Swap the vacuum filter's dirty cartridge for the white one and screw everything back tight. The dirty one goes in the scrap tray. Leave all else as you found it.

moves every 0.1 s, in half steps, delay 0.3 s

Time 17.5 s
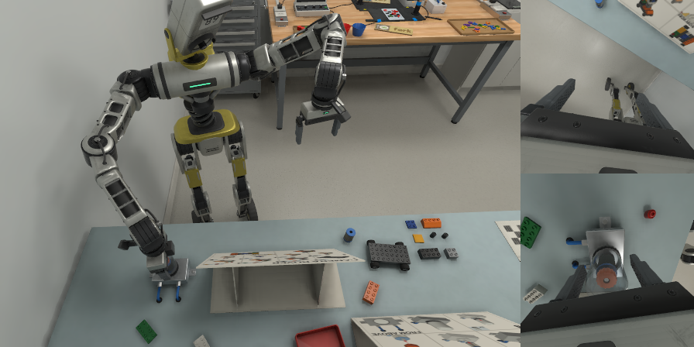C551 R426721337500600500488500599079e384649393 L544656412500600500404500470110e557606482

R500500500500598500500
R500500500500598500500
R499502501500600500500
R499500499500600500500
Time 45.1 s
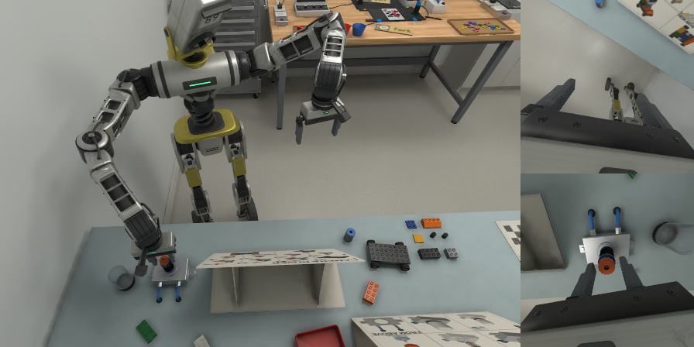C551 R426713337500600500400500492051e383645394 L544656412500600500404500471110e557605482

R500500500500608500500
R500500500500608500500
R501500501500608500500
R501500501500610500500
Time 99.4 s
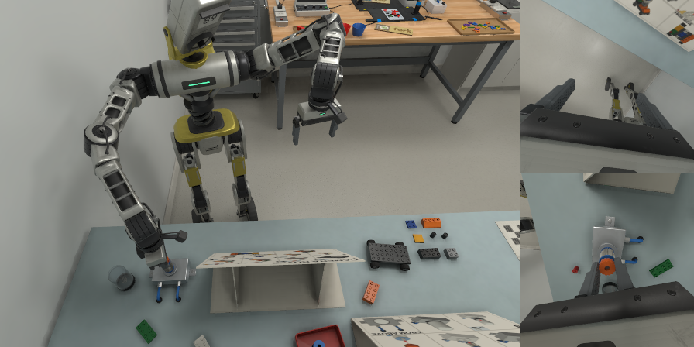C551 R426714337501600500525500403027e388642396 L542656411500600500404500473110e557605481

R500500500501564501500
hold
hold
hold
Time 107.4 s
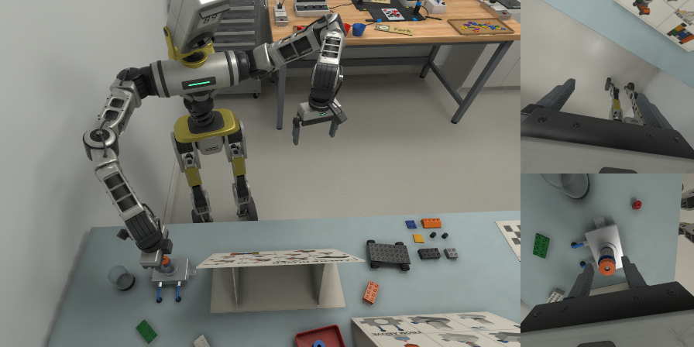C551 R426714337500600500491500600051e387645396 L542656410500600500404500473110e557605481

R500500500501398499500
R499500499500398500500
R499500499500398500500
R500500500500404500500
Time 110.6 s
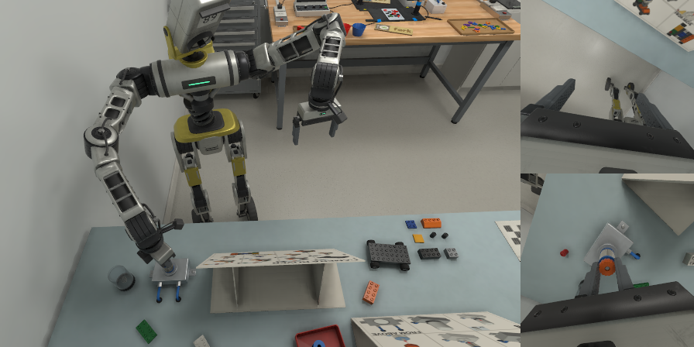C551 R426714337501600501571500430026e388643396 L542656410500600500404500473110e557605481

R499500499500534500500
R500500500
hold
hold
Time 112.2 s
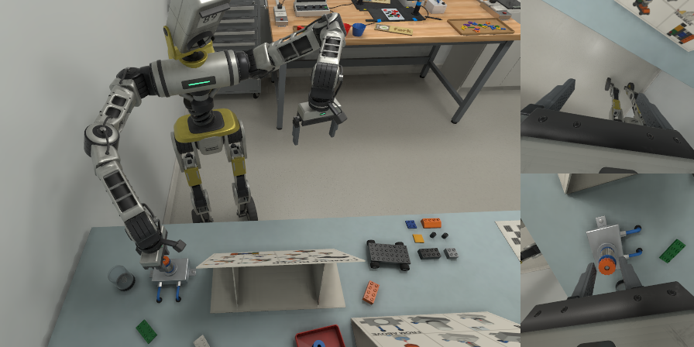C551 R426714337501600501505501400042e388642396 L542656410500600500404500473110e557605481

R486456497500474500500
R470468495500468500534
R444488489500454500500
R420502484500442500500
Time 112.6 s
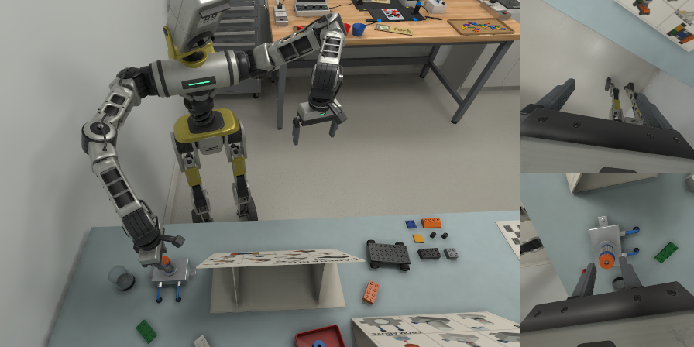C551 R425708336500600500514500401042e387639396 L542656410500600500404500473110e557605481

R405510479500436500500
R402508476500432500500
R406506481500434500500
R414506487500440500500
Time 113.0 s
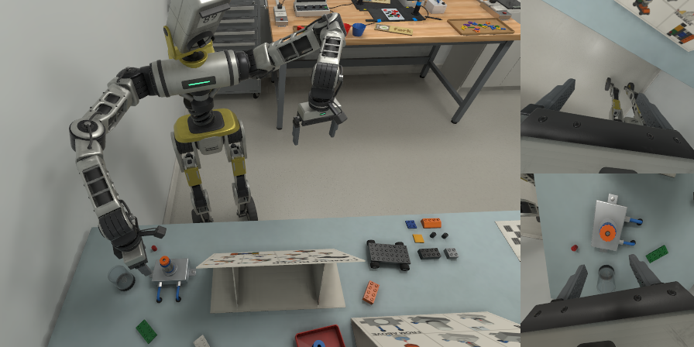C551 R411706333500600501549500413076e380638396 L542656410500600500404500473110e557605481

R440514490500452500500
R468522494499468501500
R489518497499484501500
hold
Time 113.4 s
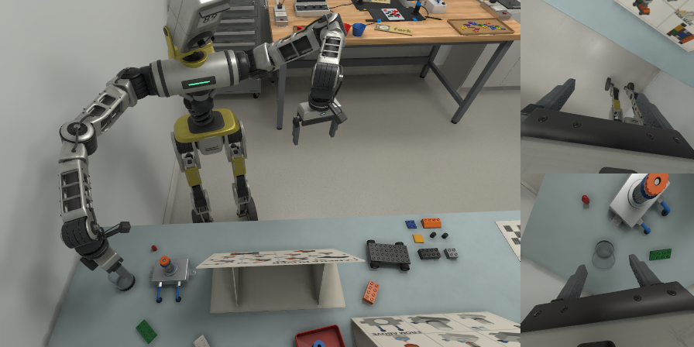C551 R392708330500600501584500445076e372641398 L542656410500600500404500473110e557605481

hold
hold
hold
hold
hold
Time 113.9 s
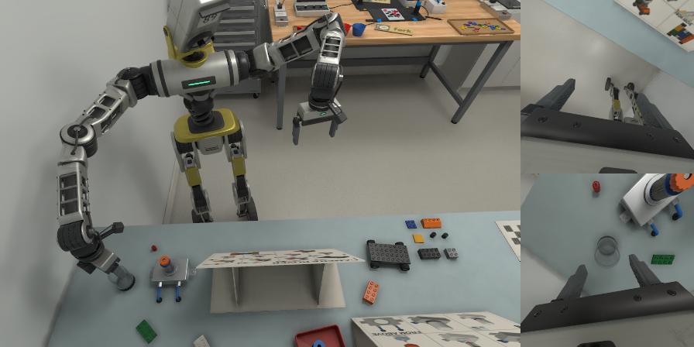C551 R389710329500600500589500454076e371643398 L542656410500600500404500473110e557605481

R500518500
R500540500
R499562499
R499574499
R500568500
R500554500
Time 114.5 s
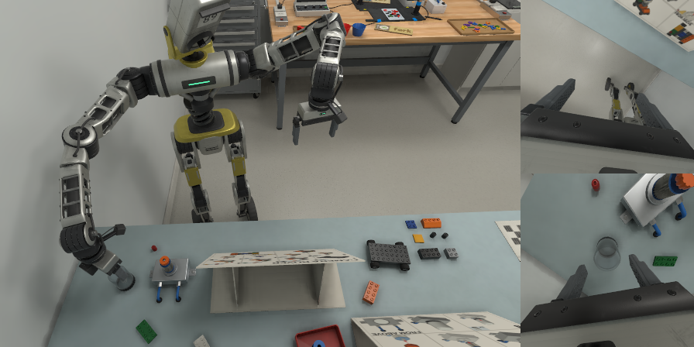C551 R389715329500600500589500454076e372645398 L542656411500600500404500473110e557605481

R500536500
R500524500
hold
R500504500
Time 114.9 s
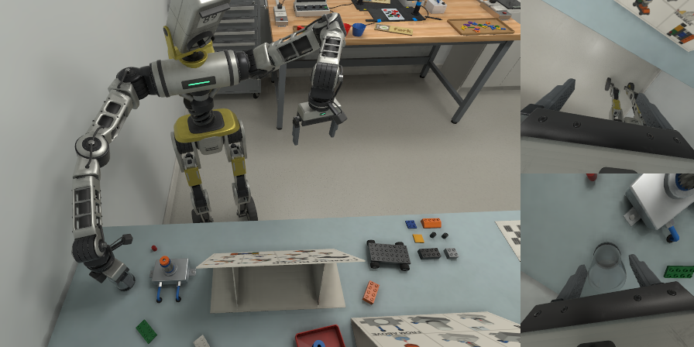C551 R389729329500600501589500454076e377654397 L542656410500600500404500473110e557605481

hold
hold
hold
hold
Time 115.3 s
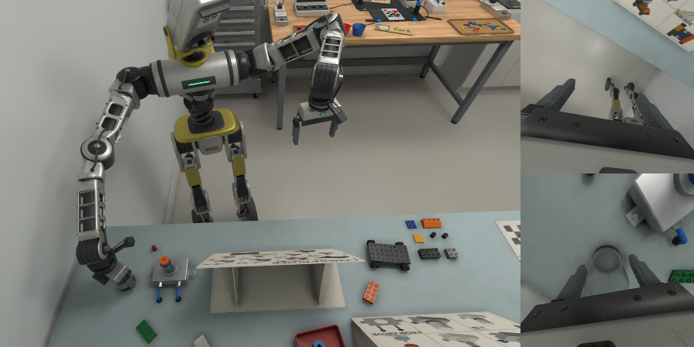C551 R389732329500600500589500454076e378657397 L542656410500600500404500473110e557605481

hold
R500500500500500500466
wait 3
R500490500500498500500
R500476500500494500500
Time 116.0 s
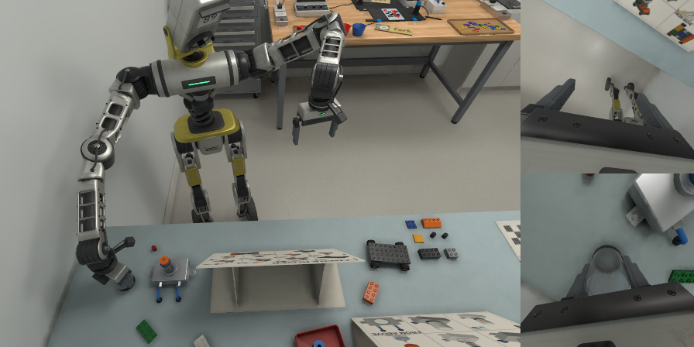C551 R389732329500600500589500454055e378657397 L542656410500600500404500473110e557605481

R503466500500476500500
R508464500500446500500
R514464501500422500500
R523464501501408499500
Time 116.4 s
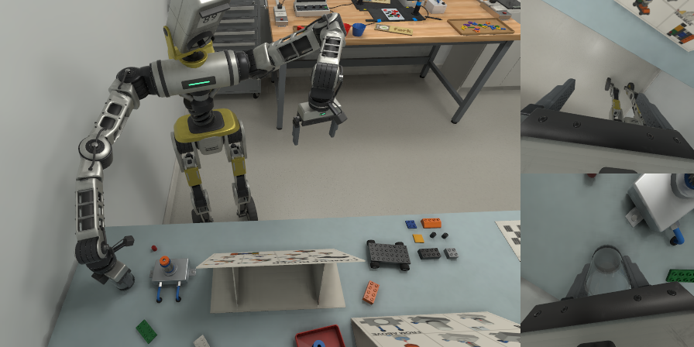C551 R389730329500600500590500456055e377655397 L542656410500600500404500473110e557605481

R530466503500404500500
R532466503500402500500
R531466504500402500500
R532466503500402500500
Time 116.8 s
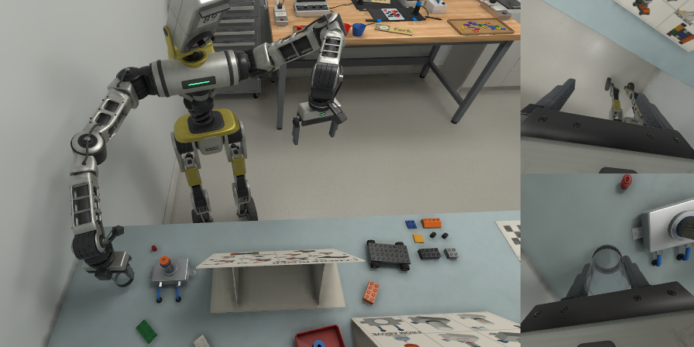C551 R392722329500600500600500509055e375650397 L542656410500600500404500473110e557605481

R532468506501402501500
R534468504501400501500e514478498 Le499500501
R534468504501400499500
R532468506501402499500
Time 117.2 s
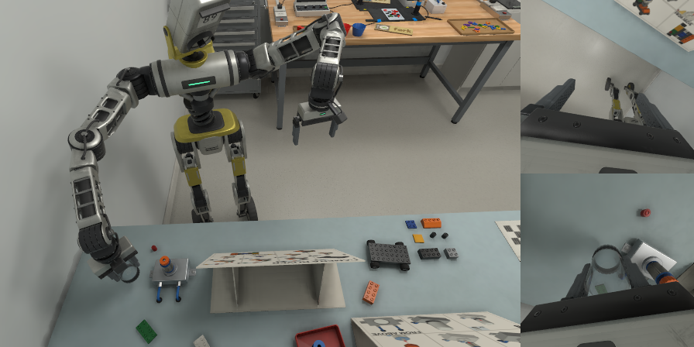C551 R399715330499600500566501575055e375646397 L542656410500600500404500473110e557605481

R534468507500402500500
R534468507500402500500
R534472510501402499500
R535474511501400499500
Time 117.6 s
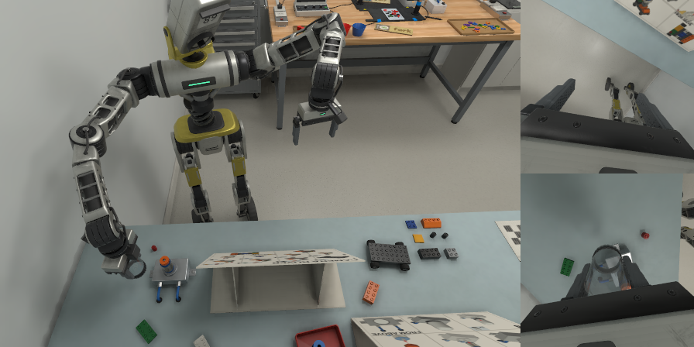C551 R407707331499600500496500600055e378642396 L542656410500600500404500473110e557605481

R538476511500400500500
R539478513500402500500
R539484513500402500500
R541490512500404500500
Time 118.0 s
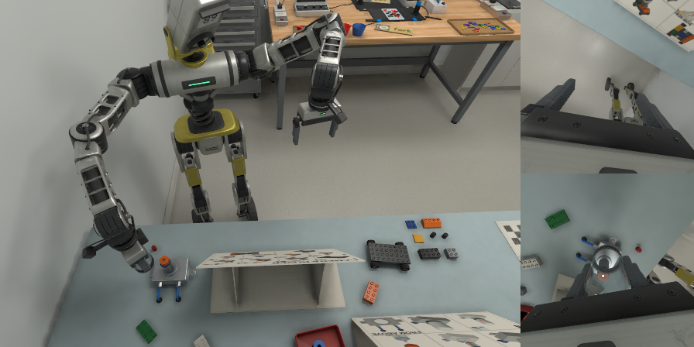C551 R414701333500600500428500569055e380640396 L542656410500600500404500473110e557605481

R534500510501416499500
R520512506501438499500
R508514503500462500500
R503506500500484500500
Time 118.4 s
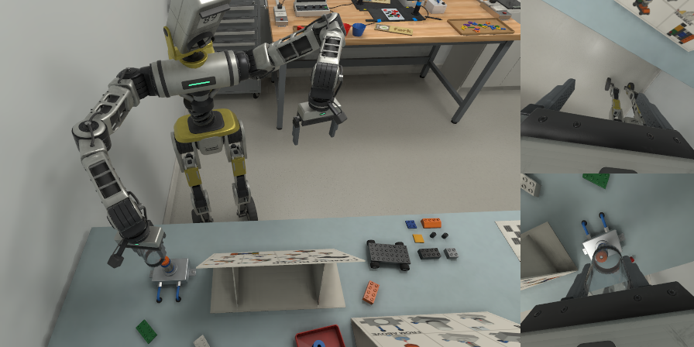C551 R423697336500600500400500501055e383638396 L542656410500600500404500473110e557605481

R500500500500496500500
hold
hold
hold
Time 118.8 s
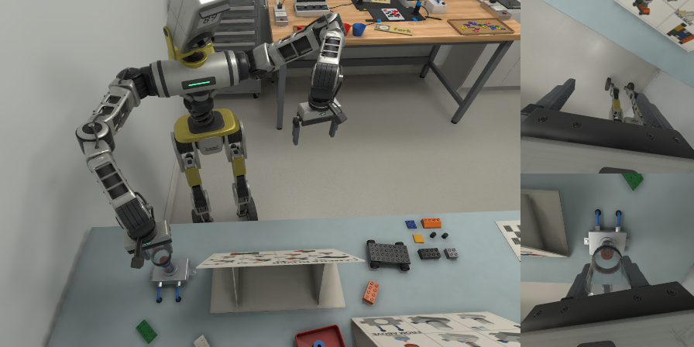C551 R426699337500600500405500469055e385640396 L542656410500600500404500473110e557605481

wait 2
R500518503
R501542504
R500566503
R501576501
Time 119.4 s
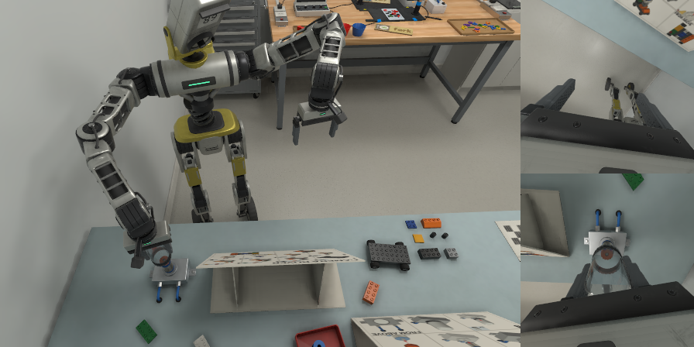C551 R426699337500600500405500469055e385640396 L542656410500600500404500473110e557605481

R501572501
R500558500
R500540500
R500524500
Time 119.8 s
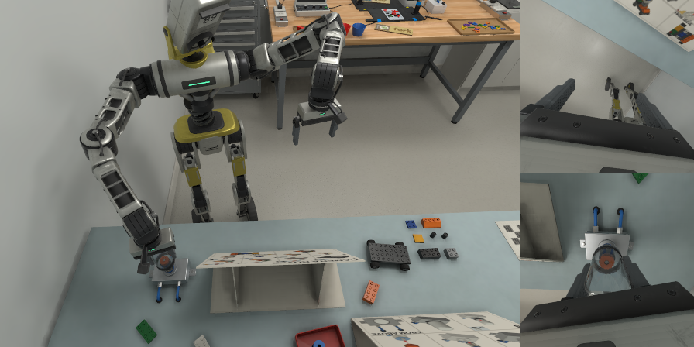C551 R426712337500600501405500469055e385646396 L542656410500600500404500473110e557605481

R500510500
R501504501501506499500
R500504503501544499500e501494499
R501504501501584499500
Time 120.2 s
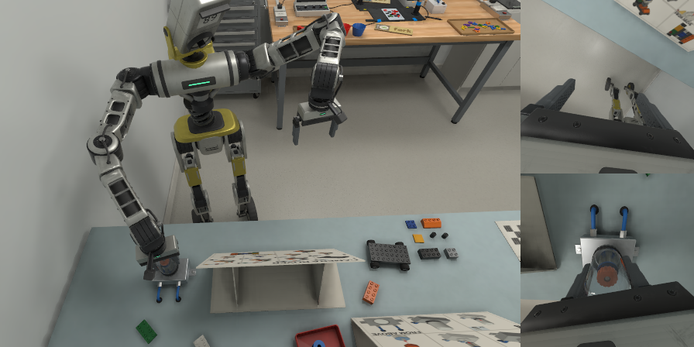C551 R426722337500600499405500470055e387651396 L542656410500600500404500473110e557605481

R501504501501602499500
R501504501501608499500
R501504501501608499500
R501504501501606499500
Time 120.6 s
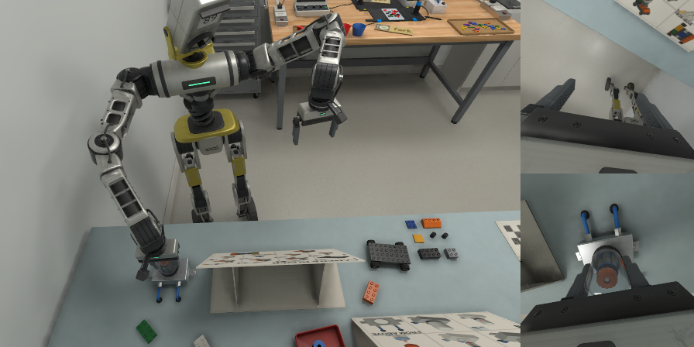C551 R426722337500600499400500501055e388650396 L542656411500600500404500473110e557605481

R501504499501608499500
R501504499501608499500
R501504499500606500500
R501504499500606500500
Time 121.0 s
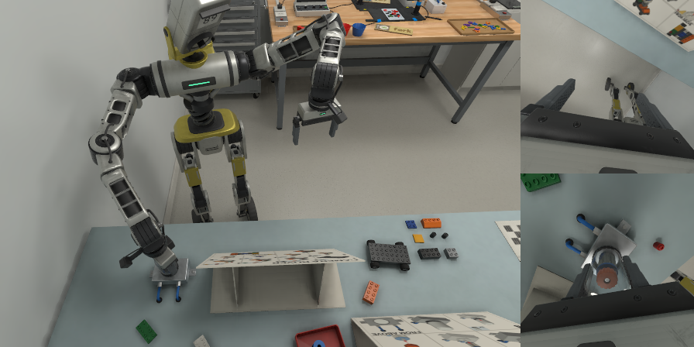C551 R426722337500600500432500573055e388650396 L542656411500600500404500473110e557605481

R500504497499608499500
R500504497499608499500
R500504497500608500500
R499504499500608500500e503492500
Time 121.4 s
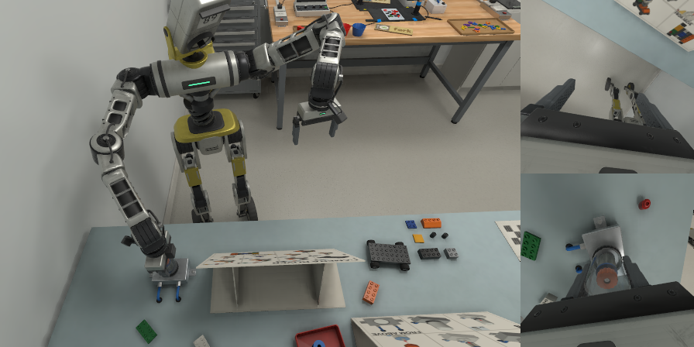C551 R426722337499600500506500600055e389650396 L542656411500600500404500473110e556605481

R497504497500606500500
R497504497500606500500
R497504497500608500500
R496504498500608500500
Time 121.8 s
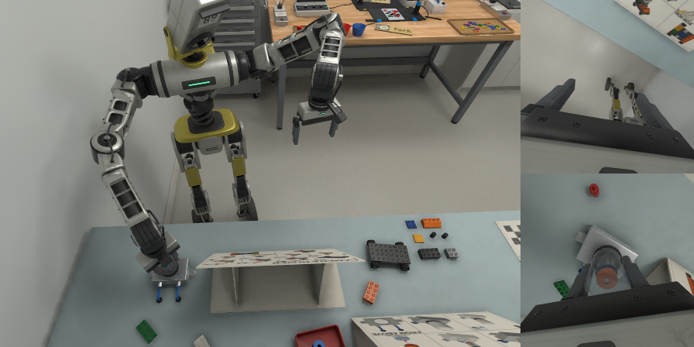C551 R426722337500600500577500564055e389649396 L542656411500600500404500473110e556605481

R496504498500608500500
R496504498500608500500
R496504501500608500500
R496504501500608500500
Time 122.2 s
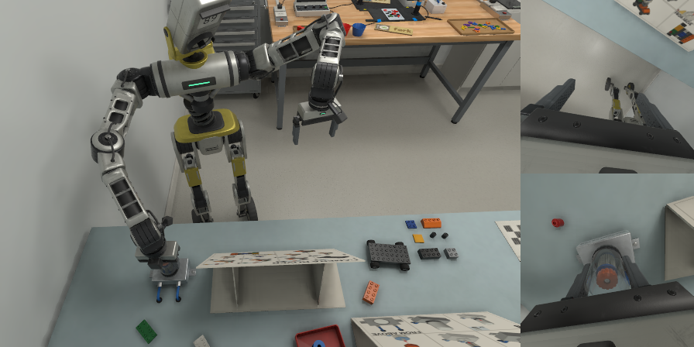C551 R426722336500600501599500489055e389648396 L542656411500600500404500473110e556605481

R496504501500606500500
R496504501500606500500
R497504503500608500500
R497504503500608500500e501488499
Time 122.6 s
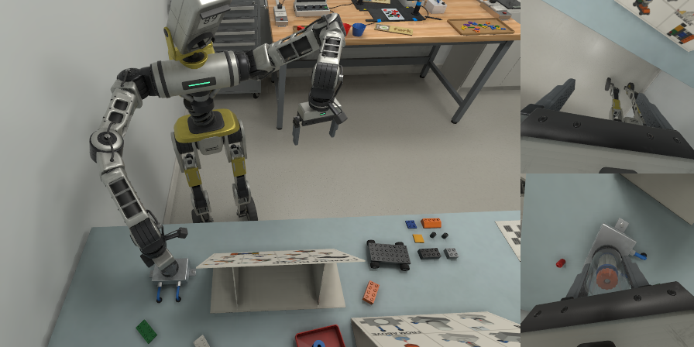C551 R426722336500600500560500420055e389648396 L542656410500600500404500473110e556605481

R497504503500608500500
R497504503500600500500
R497504503500562500500
hold
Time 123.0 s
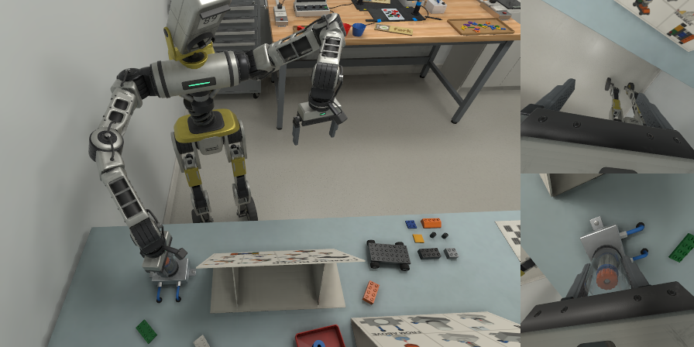C551 R426722337501600500484500401055e389646396 L542656410500600500404500473110e556605481

R497502503500504500500
hold
R497504503500494500524
R497502503500454500500
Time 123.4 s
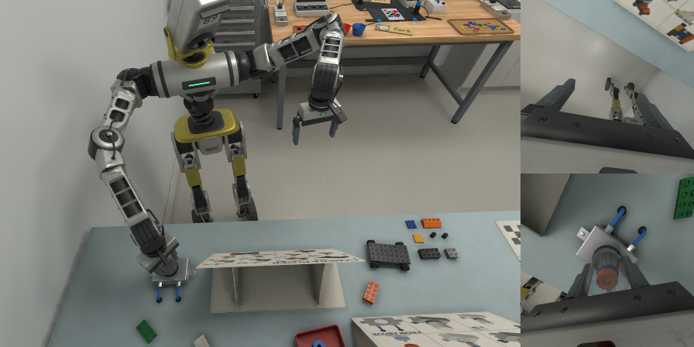C551 R426722337501600500440500420055e390645396 L542656410500600500404500473110e556605481

R500500500500414500500
R501498499500396500500
R501500499500392500500
R500500500500392500500
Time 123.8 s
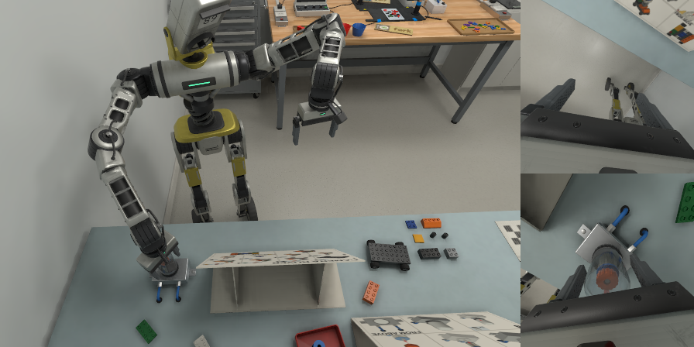C551 R425723337500600500453500412079e389646396 L542656410500600500404500473110e556605481

R500500500500392500500
R500500500500390500500
R500500500500390500500
R500498500500392500500
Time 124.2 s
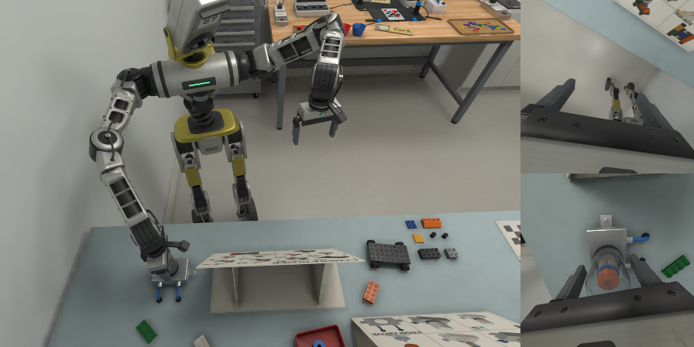C551 R426723337500600500531500405079e389647396 L542656410500600500404500473110e556605481

R501498499499392499500
R501500499499392499500
R499500499500392500500
R500500500500392500500
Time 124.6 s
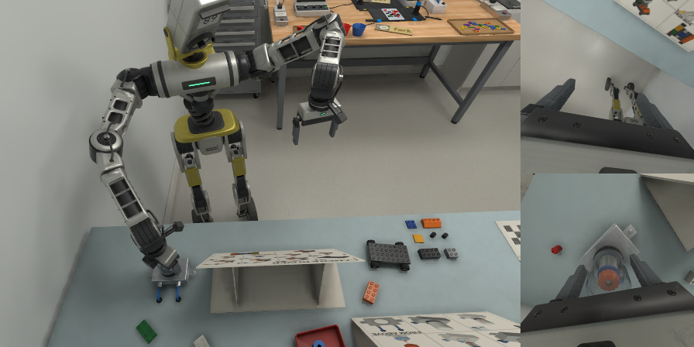C551 R426723337500600501592500460079e389648396 L542656410500600500404500473110e556605481

R500500500500392500500
R500500500500392500500
R500498500500392500500
R500498500500392500500
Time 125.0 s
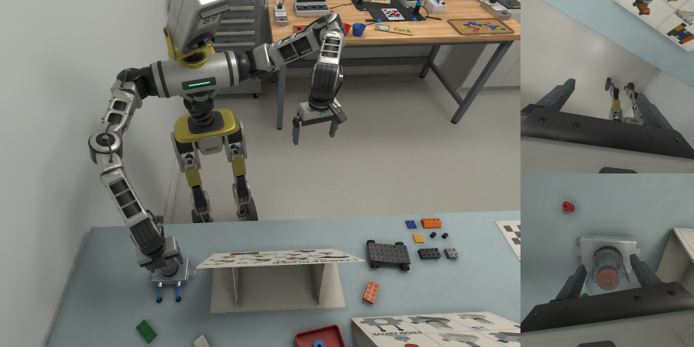C551 R426722337500600500591500541079e388649396 L542656410500600500404500473110e556605481

R500500500500392500500e501494501
R500500500500392500500
R501498499499406499463
R501500499500484500500
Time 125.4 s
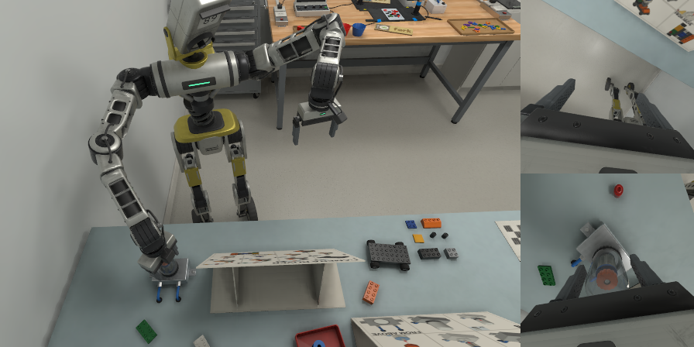C551 R426722337500600500532500595079e388650396 L542656410500600500404500473110e556605481

R499502499500566500500
R500502500500602500500
R500502500500610500500
R500502500500610500500
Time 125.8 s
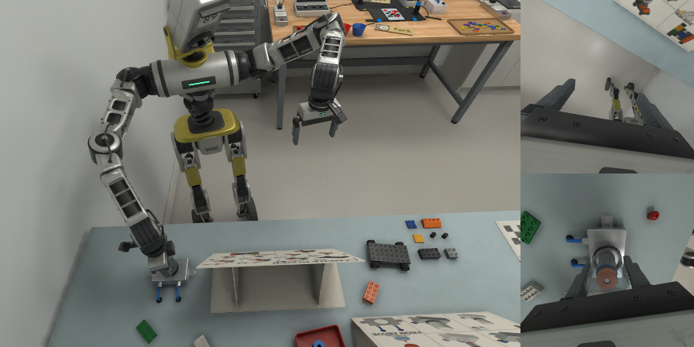C551 R426722337500600500479500598055e388649396 L542656410500600500404500473110e557605481

R500502500500610500500
R500502500500610500500
R500502500501610499500
R500502500501608499500
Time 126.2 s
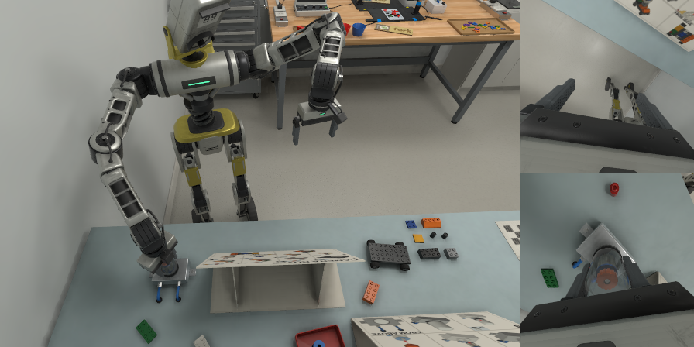C551 R426722337500600500556500583055e388649396 L542656410500600500404500473110e557605481

R500502500501608499500
R500502500501610499500
R500502500500610500500e503492500
R500502500500608500500
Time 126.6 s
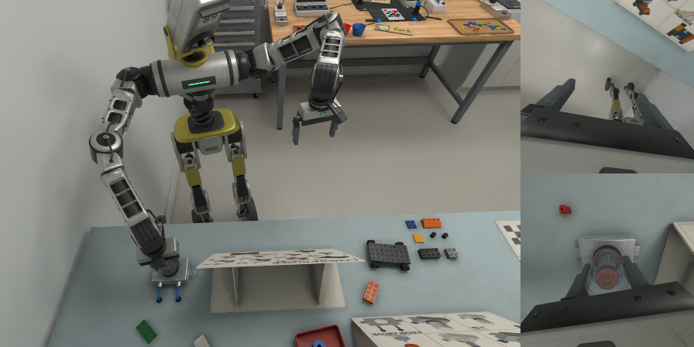C551 R426722337500600500599500514055e389649396 L542656411500600500404500473110e557605481

R500502500500608500500
R500502500500610500500
R500502500500610500500
R500502500500608500500
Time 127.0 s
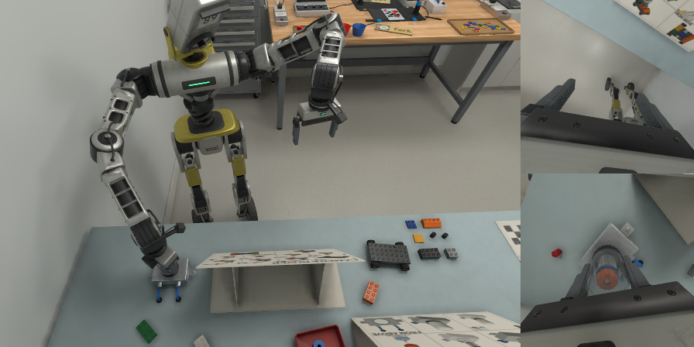C551 R426722337500600500577500436055e389648396 L542656411500600500404500473110e557605481

R499502501500608500500
R499502501500610500500
R500502500500602500500
R500502500500562500500
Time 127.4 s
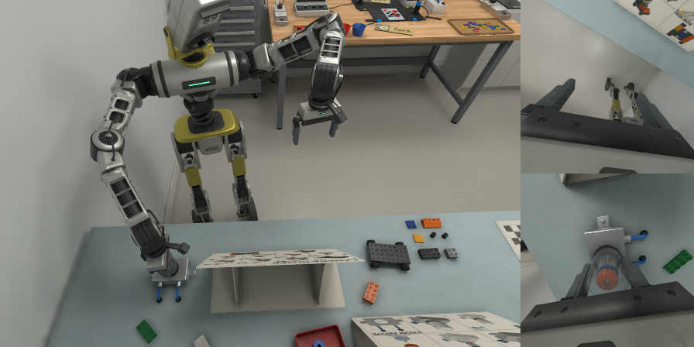C551 R426722337500600500504500400055e390647396 L542656410500600500404500473110e556605481

R500500500500522500500
hold
hold
R499502501500456500524
